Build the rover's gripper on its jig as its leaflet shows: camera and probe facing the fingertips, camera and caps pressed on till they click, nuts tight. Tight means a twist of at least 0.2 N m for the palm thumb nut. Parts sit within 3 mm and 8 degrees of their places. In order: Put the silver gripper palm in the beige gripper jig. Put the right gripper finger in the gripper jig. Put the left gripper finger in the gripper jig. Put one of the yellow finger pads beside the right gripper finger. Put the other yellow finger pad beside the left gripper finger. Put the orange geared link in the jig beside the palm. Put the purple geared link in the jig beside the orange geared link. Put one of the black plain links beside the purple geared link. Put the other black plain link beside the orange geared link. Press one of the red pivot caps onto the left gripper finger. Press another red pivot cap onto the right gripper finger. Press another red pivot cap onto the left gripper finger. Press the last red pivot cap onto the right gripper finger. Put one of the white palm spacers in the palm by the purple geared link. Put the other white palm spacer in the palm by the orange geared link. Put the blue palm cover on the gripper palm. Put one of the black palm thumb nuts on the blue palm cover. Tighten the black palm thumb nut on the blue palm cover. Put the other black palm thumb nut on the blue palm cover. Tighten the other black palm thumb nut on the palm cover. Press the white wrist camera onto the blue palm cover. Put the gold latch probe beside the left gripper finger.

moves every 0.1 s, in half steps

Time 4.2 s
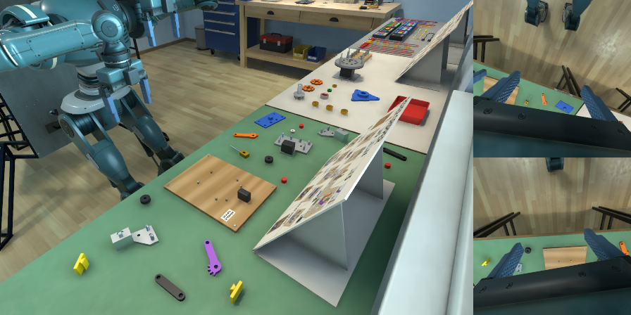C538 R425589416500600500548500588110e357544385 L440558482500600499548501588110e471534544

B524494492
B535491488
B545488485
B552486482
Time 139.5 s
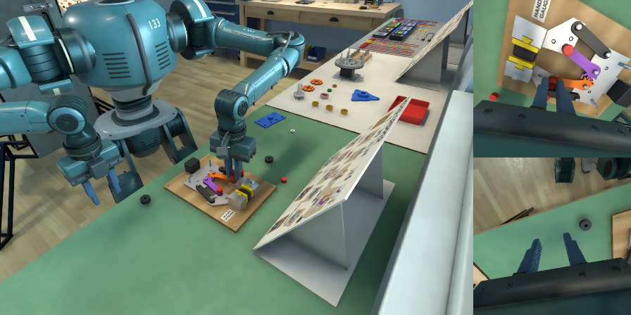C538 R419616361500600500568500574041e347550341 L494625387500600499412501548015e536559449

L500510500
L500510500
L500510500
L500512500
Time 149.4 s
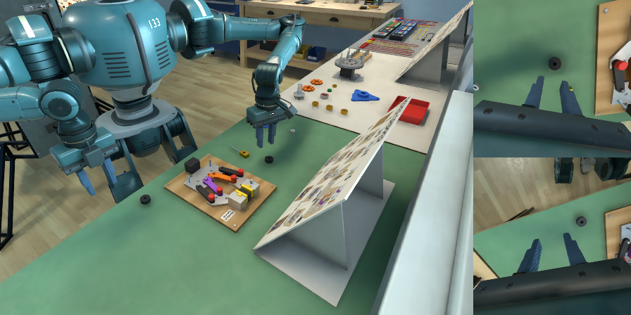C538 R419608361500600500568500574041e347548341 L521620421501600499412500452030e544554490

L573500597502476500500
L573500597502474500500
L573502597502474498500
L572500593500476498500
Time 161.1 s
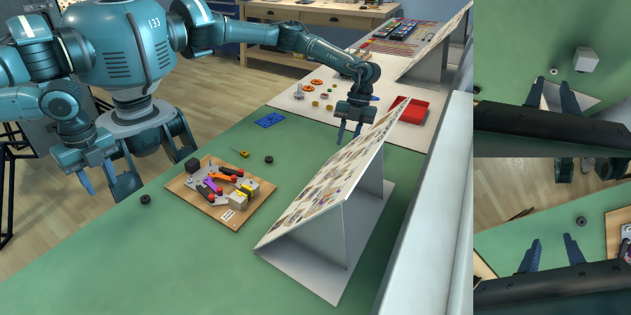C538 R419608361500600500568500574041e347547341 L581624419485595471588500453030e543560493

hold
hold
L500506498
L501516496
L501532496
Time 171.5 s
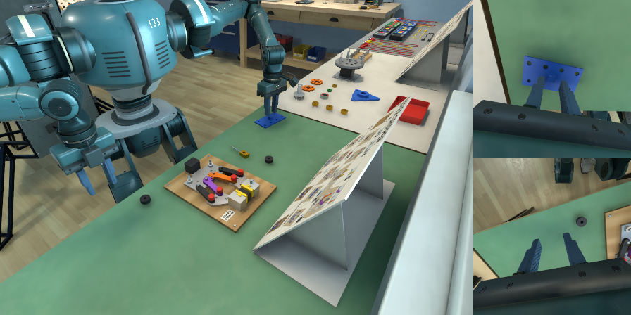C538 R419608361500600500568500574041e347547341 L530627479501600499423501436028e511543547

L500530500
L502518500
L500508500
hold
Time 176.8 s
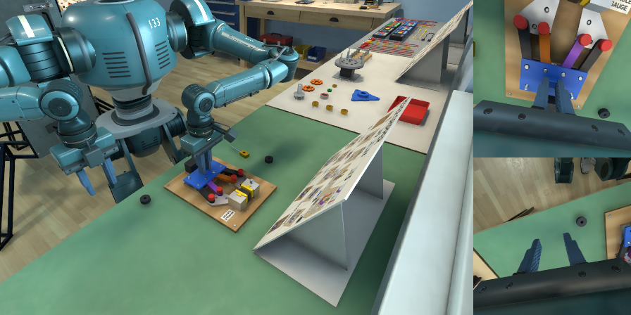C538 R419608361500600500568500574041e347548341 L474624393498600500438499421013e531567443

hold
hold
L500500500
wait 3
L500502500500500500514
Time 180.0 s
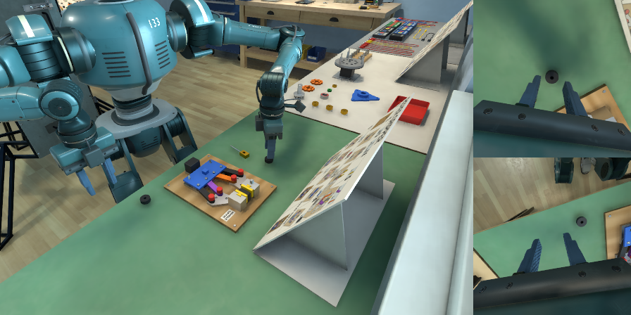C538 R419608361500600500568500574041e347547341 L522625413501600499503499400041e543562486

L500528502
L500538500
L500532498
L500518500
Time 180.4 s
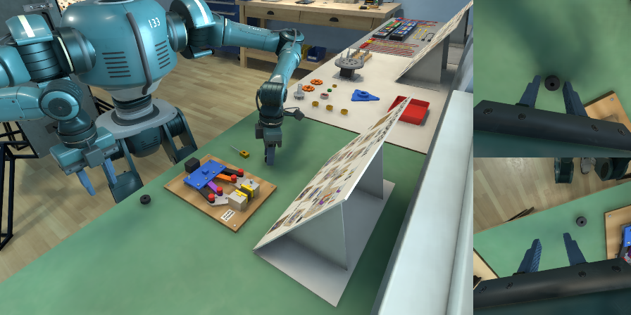C538 R419608361500600500568500574041e347547341 L522631413500600500503500400041e542564485

L500508500
hold
hold
L500500500500500500472
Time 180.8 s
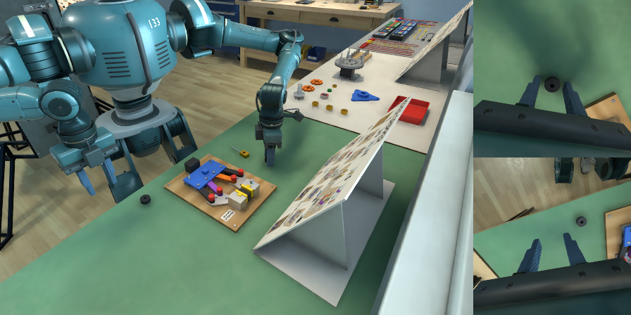C538 R419608361500600500568500574041e347547341 L522632413501600499503499400041e542565485

hold
hold
hold
hold
hold
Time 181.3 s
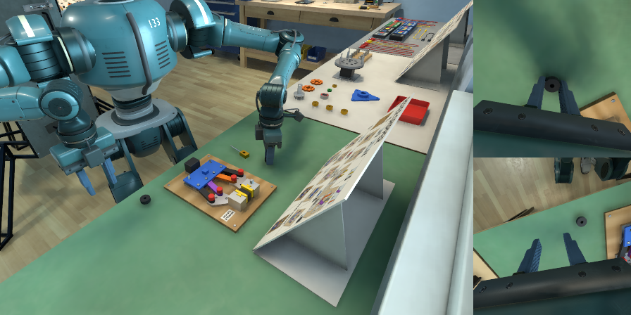C538 R419608361500600500568500574041e347547341 L522632413501600499503499400026e542565485

L500492500
L498478500
L490456498
L480442496
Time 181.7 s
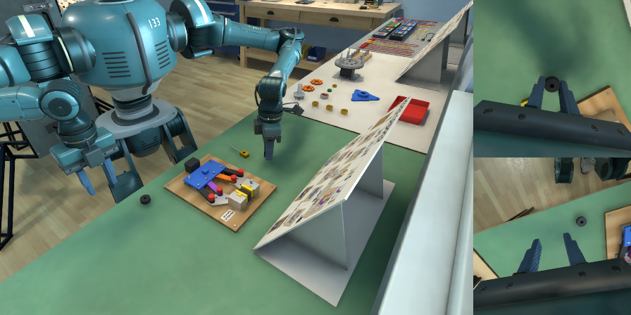C538 R419608361500600500568500574041e347547341 L520626413501600499503499400026e543563485

L455448490
L428466484e501492457
L404486479e497500436
L390496478
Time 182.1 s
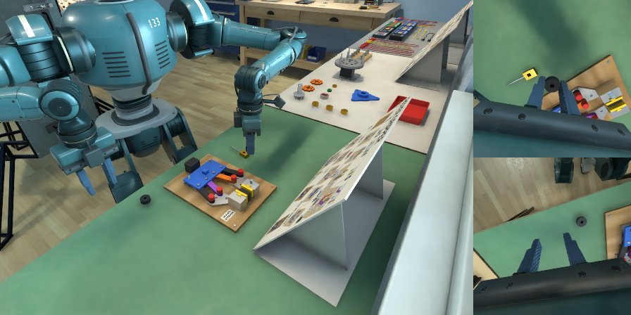C538 R419608361500600500568500574041e347547341 L504619410501600499503499400026e543562477

L384500477
L388500478
L404500481
L424500484
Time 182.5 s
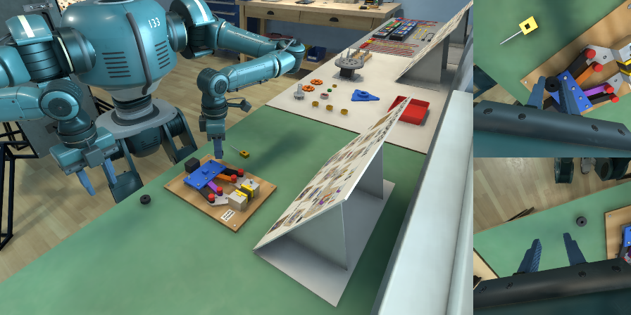C538 R419608361500600500568500574041e347547341 L481619406501600499503499400026e538566458

L453500490
L477500495
L492500498
hold
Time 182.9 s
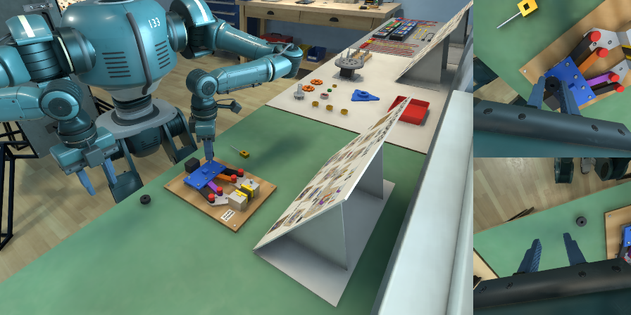C538 R419608361500600500568500574041e347547341 L476619405500600499503499400026e535567452

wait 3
L500504500
L500508500500498500500
L500510500
L500510500
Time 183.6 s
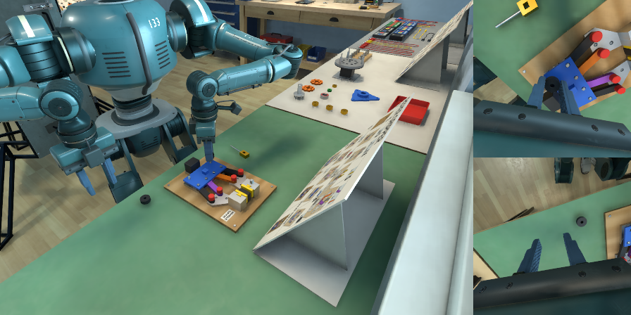C538 R419608361500600500568500574041e347547341 L476621405500600499504499400026e535568452

L500510500
L500510498
L500508498
L500508500
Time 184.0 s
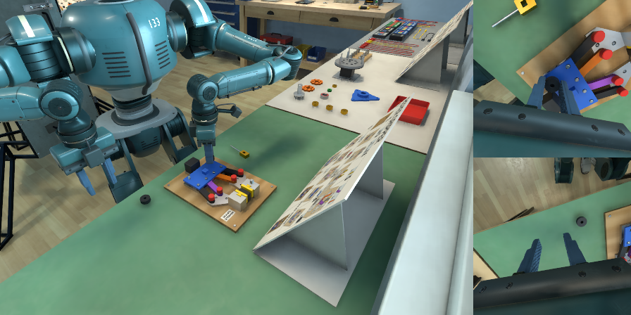C538 R419608361500600500568500574041e347547341 L476623404500600499504499400026e535569453

L500508500
hold
L500502500500500500500
L500500500
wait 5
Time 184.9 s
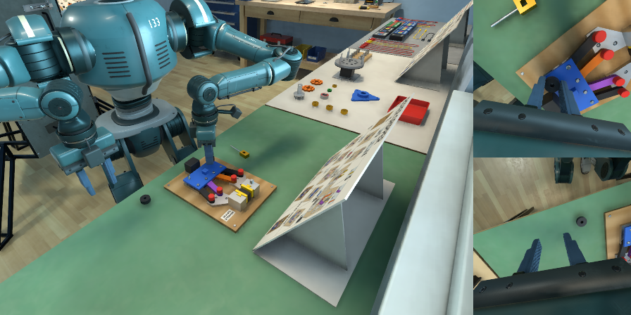C538 R419608361500600500568500574041e347547341 L476623404500600499504499400026e535569453

L500500500500546500500
L500500500500594500500
L500500500500614500500
L500500500500614500500
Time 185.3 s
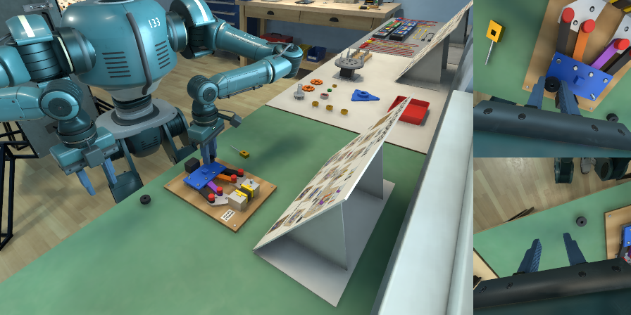C538 R419608361500600500568500574041e347547341 L476623404500600499443499418026e535567452

L500500500500614500500e505478497
L500500500500614500500
L500500500500614500500
L500500500500614500500
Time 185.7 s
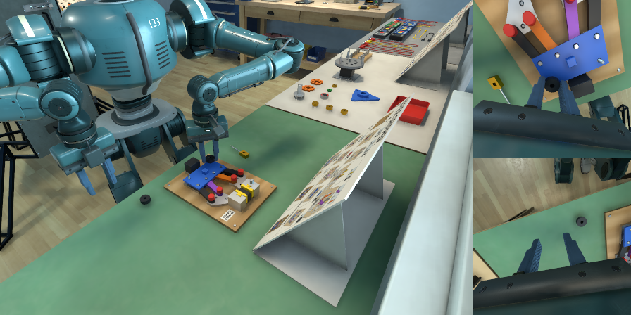C538 R419608361500600500568500574041e347547341 L476623404500600499401500488026e536563451

L500500500500614500500e503478497
L500500500500614500500
L500500500500614500500
L500500500500614500500
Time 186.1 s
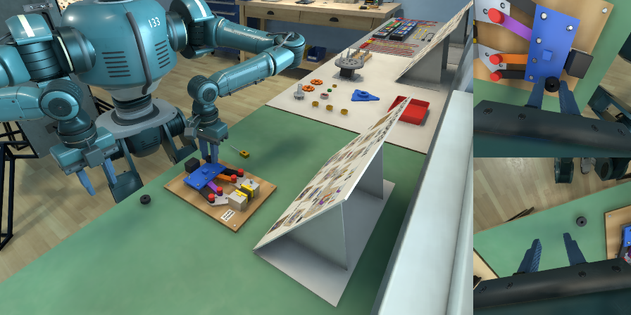C538 R419608361500600500568500574041e347547341 L476623404500600499425501566026e536559451

L500500500500614500500
L500500500500614500500e501482496
L500500500500614500500
L500500500500614500500
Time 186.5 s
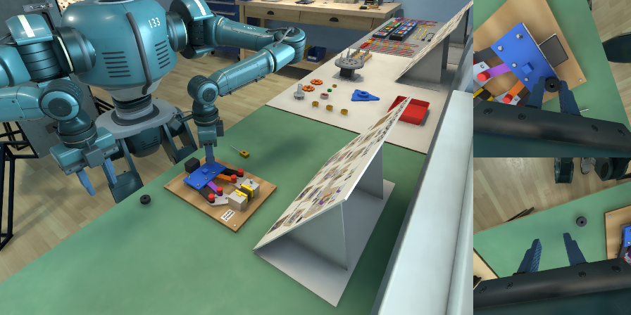C538 R419608361500600500568500574041e347547341 L476623404500600499499501600026e536556450

L500500500500614500500
L500500500500614500500e502482498
L500500500500614500500
L500500500498614500500
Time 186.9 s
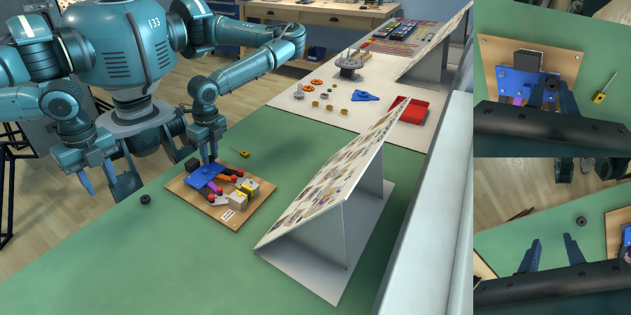C538 R419608361500600500568500574041e347547341 L476623404500600499574501567026e536553449

L500500500498614500500
L500500500500614500500e499482496
L500500500500614500500
L500500500500614500500
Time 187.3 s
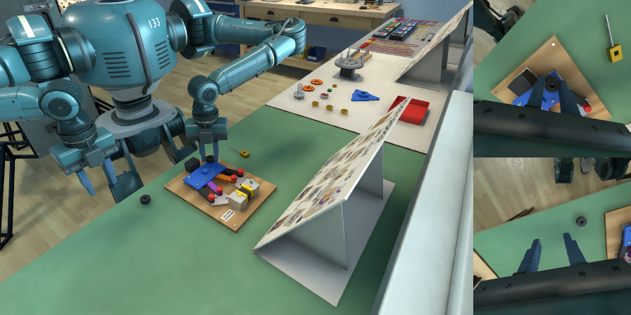C538 R419608361500600500568500574041e347548341 L476623404500600499599500489026e536550448

L500500500500614500500
L500500500500608500515
L500500500500568500508
L500500500500526500500
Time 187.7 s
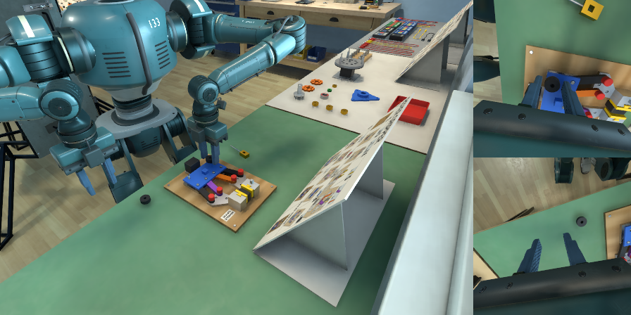C538 R419608361500600500568500574041e347547341 L476623404500600499575500434034e535548448

hold
L500500500500492500500
L500500500500452500500e500500500
L500502500500412500500
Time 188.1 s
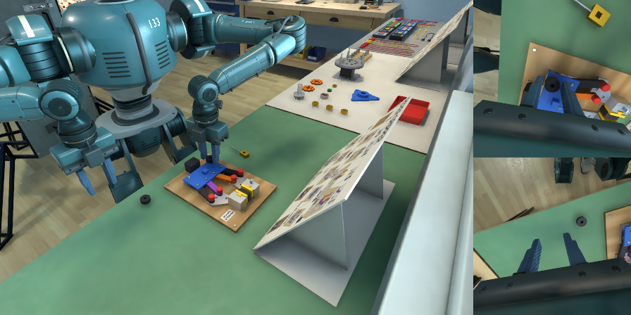C538 R419608361500600500568500574041e347547341 L476623404500600499588500452034e535548448

L500502500500392500500
L500500500500388500500
L500498500500386500500
L500500500500386500500e502508502
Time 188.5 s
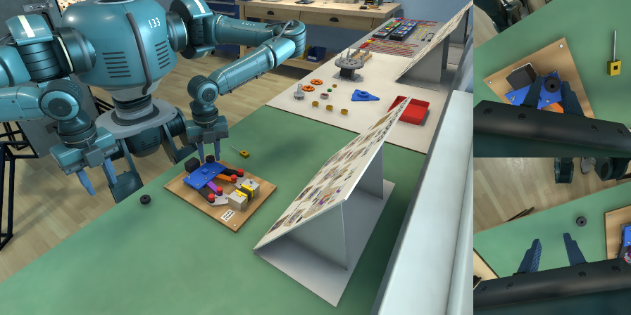C538 R419608361500600500568500574041e347547341 L476624405500600499595500532034e536551449

L500500500500388500500
L500500500500388500500
L500500500500386502500
L500500500500386502500
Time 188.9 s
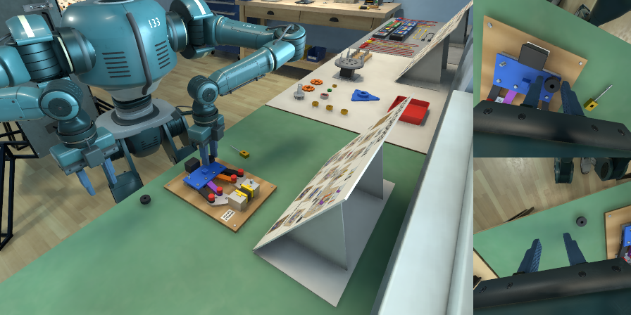C538 R419608361500600500568500574041e347547341 L476623404500600499540501592034e536554449

L500500500500388500500
L500502500500388500500e500512502
L500500498500388500500
L502500500500388500500
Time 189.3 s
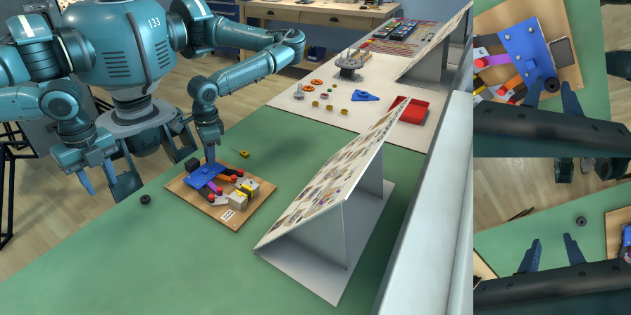C538 R419608361500600500568500574041e347547341 L476624404500600499459501591034e536557450

L500500500500388500500
L500500500500386502500e499512504
L500500500500386500500
L500500500500388500500
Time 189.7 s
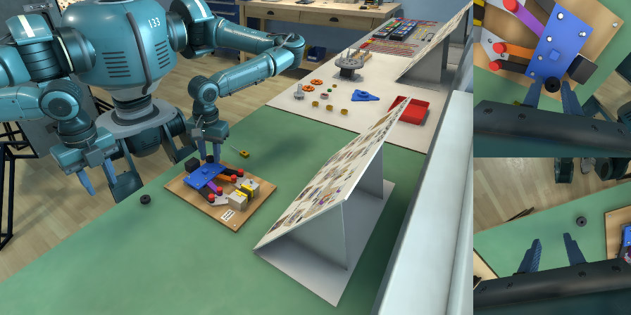C538 R419608361500600500568500574041e347547341 L476623404500600499405500530034e536560451

L498500500500388500500
L500500500500388500500
L500500500500388500500
L500500500500388500500e499514504
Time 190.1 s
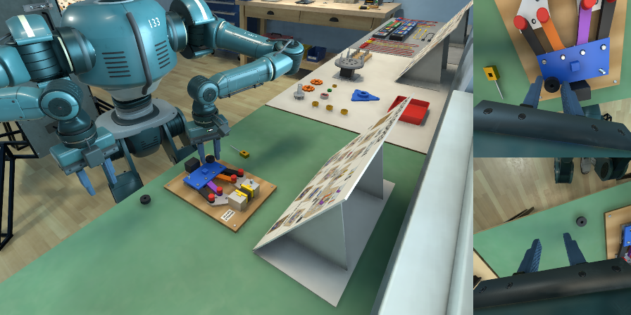C538 R419608361500600500568500574041e347547341 L476623404500600499413499450034e536564452

L500502500500386500500
L500500500500386500500
L500500500500388500500
L500500500500388500500
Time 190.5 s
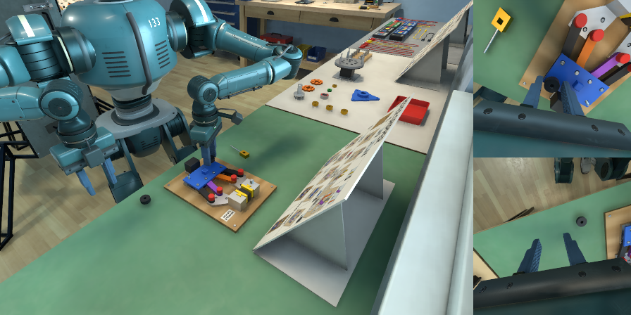C538 R419608361500600500568500574041e347547341 L476624404500600499479499402034e535568453

L500500500500388500500e497516503
L500500500500396500479
L498500502500434500500
L498500500500474502500
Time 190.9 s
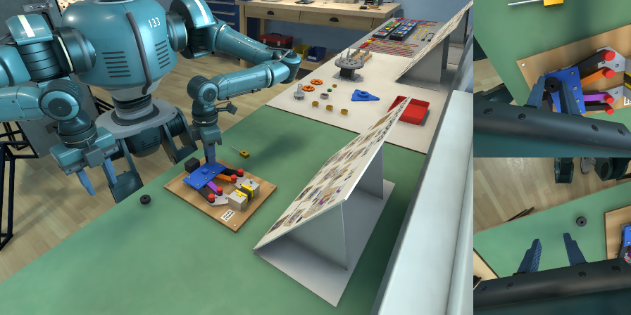C538 R419608361500600500568500574041e347547341 L476624405500600499538499408026e534572453

hold
L500500500500500500500
hold
hold
L500500500500548500500
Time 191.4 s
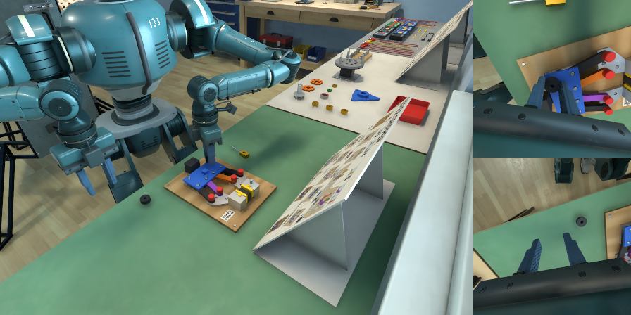C538 R419608361500600500568500574041e347547341 L476624404500600499536499407026e534572454

L500500500500594500500
L500500500500612500500e506472493
L500500500500612500500
L500500500500612500500
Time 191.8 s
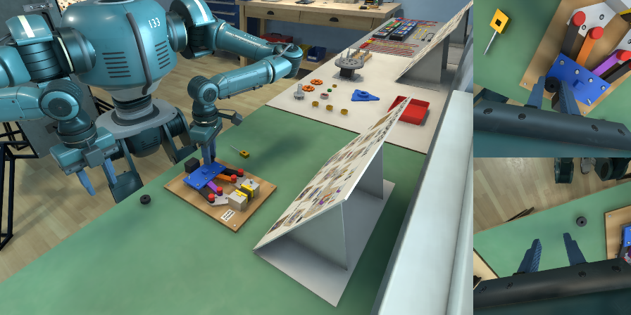C538 R419608361500600500568500574041e347548341 L476624404500600499456499410026e535567452

L500500500500612500500
L500500500500612500500
L500500500500612500500
L500500500498612500500e503478497
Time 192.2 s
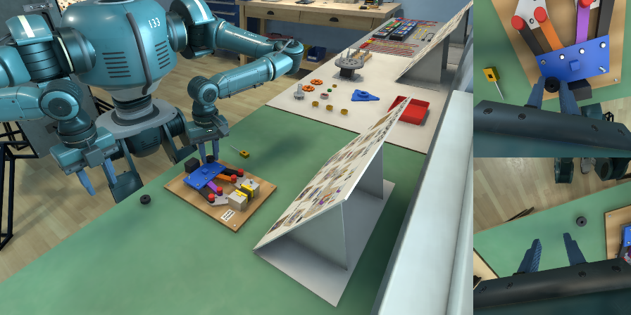C538 R419608361500600500568500574041e347547341 L476624404500600499404499472026e536564452

L500500500498614500500
L500500500500614500500
L500500500500612500500
L500500500498612500500
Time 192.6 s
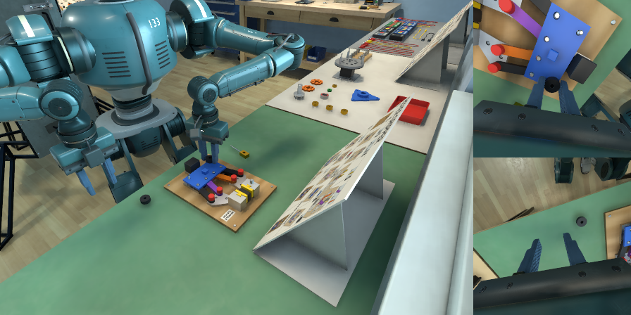C538 R419608361500600500568500574041e347547341 L476624404500600499415500552026e536560451

L500500500500612500500
L500500500500612500500e503478497
L500500500498612500500
L500500500500614500500
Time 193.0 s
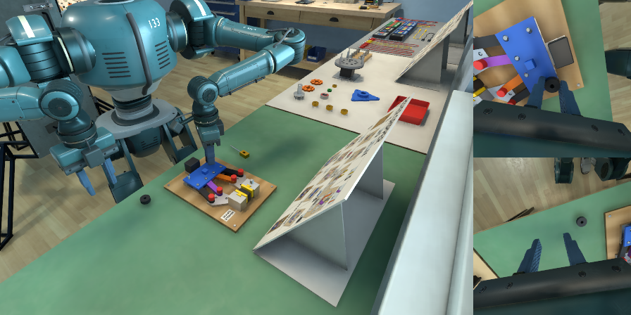C538 R419608361500600500568500574041e347548341 L476624405500600499481501598026e536556450

L500500500500614500500
L500500500498612500500
L500500498500612500500
L500500498500612500500e501478496
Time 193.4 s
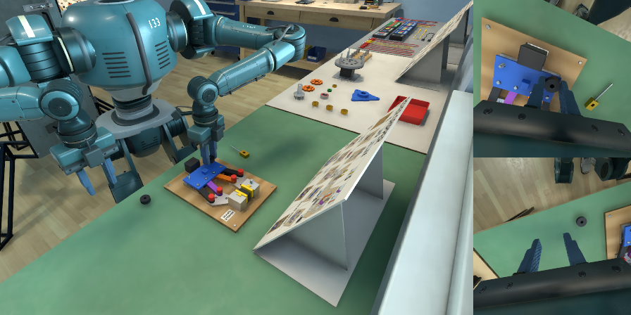C538 R419608361500600500568500574041e347548341 L476624404500600499560500580026e536554449

L500500500498612502500
L500500500500614500500
L500500500500614500500
L500500500500612502500
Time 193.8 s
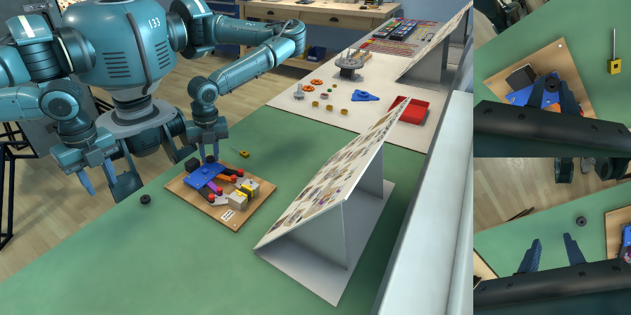C538 R419608361500600500568500574041e347548341 L476624405500600499600500509026e536551448

L500500500500612502500
L500500500500612500500e500482498
L500500500500606500515
L500500500500568500507
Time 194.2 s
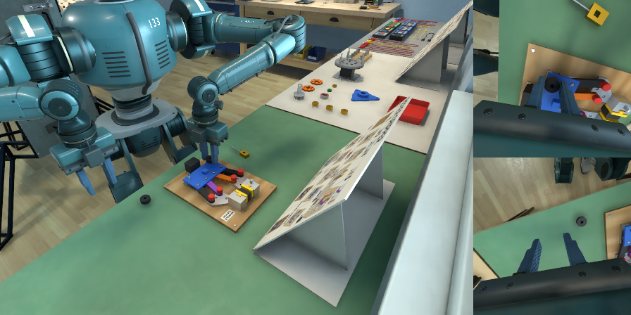C538 R419608361500600500568500574041e347547341 L476624405500600499578499437031e535548447

hold
hold
L500500500500492500500
L500500500500454502500
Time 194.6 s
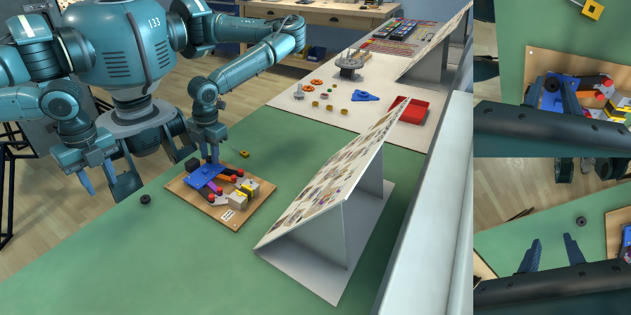C538 R419608361500600500568500574041e347547341 L476624404500600499579499438033e535548447

L500500500500412502500
L500500500500390500500
L500500500500388500500
L500500500500388500500e498510500
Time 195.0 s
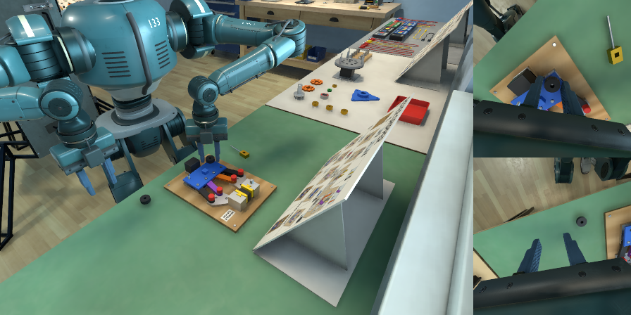C538 R419608361500600500568500574041e347547341 L476624405500600499599500512033e536551449

L500500500500386500500
L500500498500386500500
L500500500500388500500
L500502500500388500500
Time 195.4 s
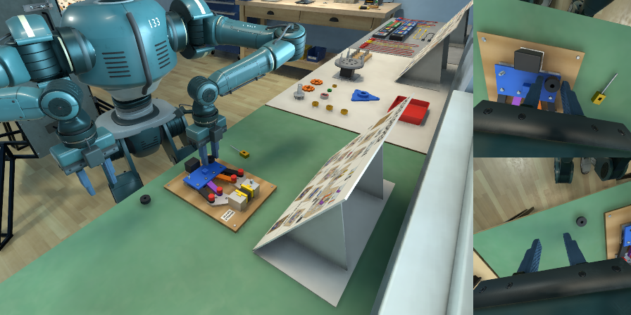C538 R419608361500600500568500574041e347547341 L476624404500600499557501582033e536553449

L500500500500388502500e501508504
L500500500500388502500
L500500500500386500500
L500500500502386500500
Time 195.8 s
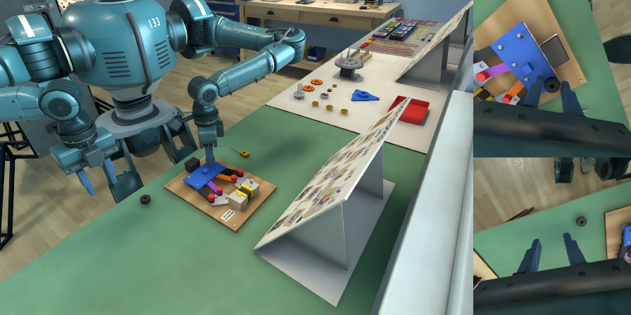C538 R419608361500600500568500574041e347547341 L476624404500600499477501597033e536556450

L500500500500388500500
L500502502500388500500
L500500500500388500500
L500500500500388500500e500510502
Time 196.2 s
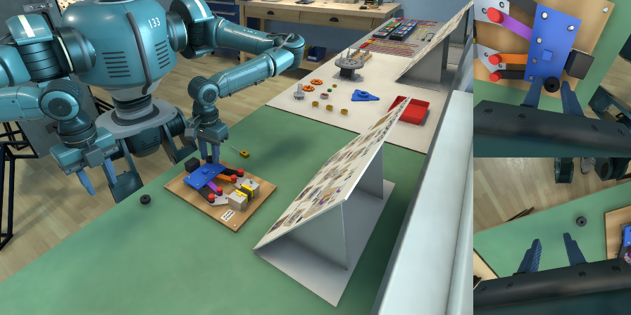C538 R419608361500600500568500574041e347547341 L477624404500600499413500549033e536560451

L500500500500388500500
L500500500500386500500
L500500500500386500500
L500500500500388500500
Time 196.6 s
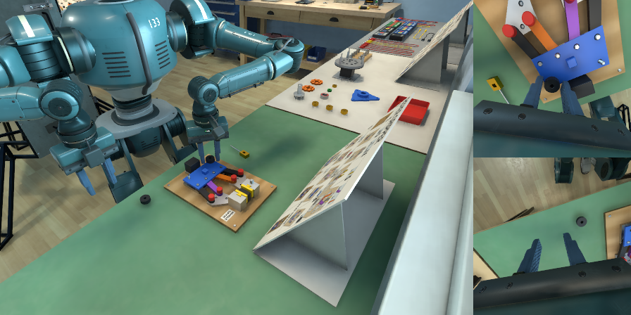C538 R419608361500600500568500574041e347547341 L476624404500600499405499468033e536563452

L500500500500388500500
L500500500500388500500e498512502
L500500500500388500500
L500500500500388500500
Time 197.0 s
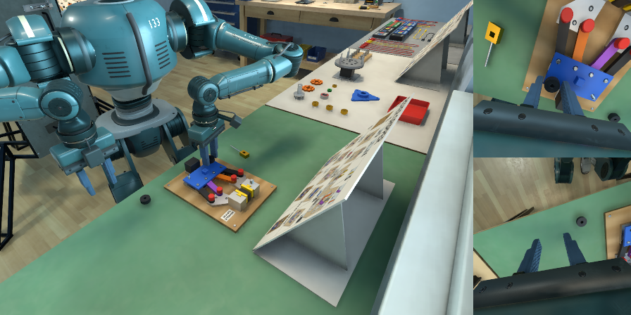C538 R419608361500600500568500574041e347548341 L476624404500600499459499409033e535567452

L500502500500386500500
L500500500500386500500
L498500500500396500480
L498500500500434500500
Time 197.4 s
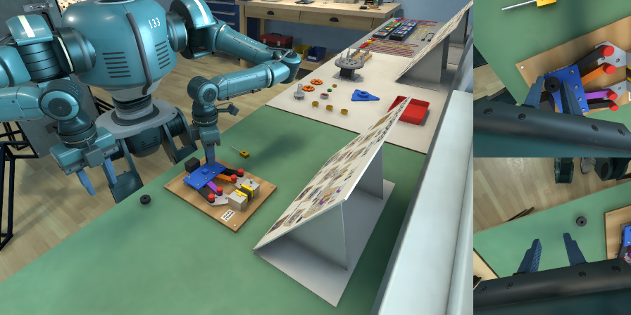C538 R419608361500600500568500574041e347547341 L476624404500600499535499406027e534572453

hold
L500500500500496500500
hold
hold
L500500500502546500500
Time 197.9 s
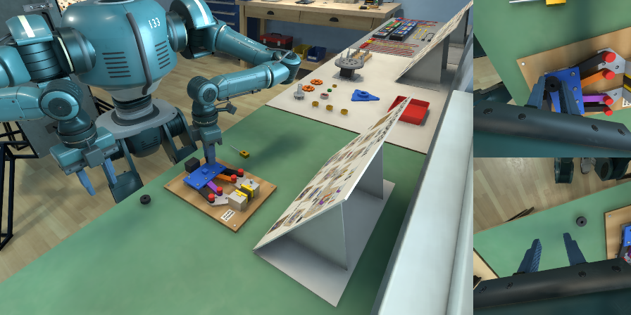C538 R419608361500600500568500574041e347547341 L476624404500600499540499408026e534572453

L500500500502592500500e505478495
L500500500500612500500
L500500500500614500500
L500500500500612500500
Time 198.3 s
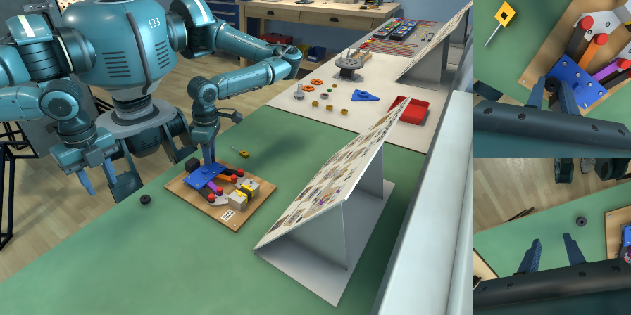C538 R419608361500600500568500574041e347547341 L476624405500600499466499406026e535568453

L500500500500612500500e503476495
L500500500500612500500
L500500498500614500500
L500500498500614500500
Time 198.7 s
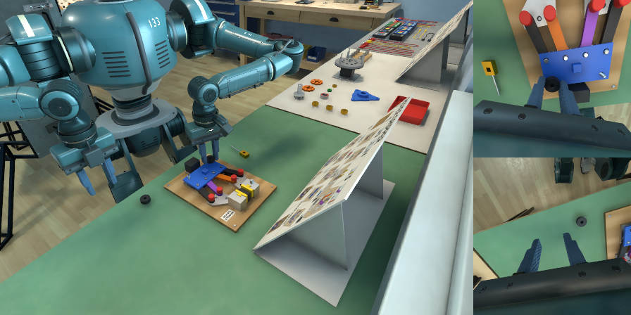C538 R419608361500600500568500574041e347547341 L476624405500600499408499461026e536564452

L500500498500612500500
L500500498500612500500
L500500498500612500500e501480494
L500500498500614500500
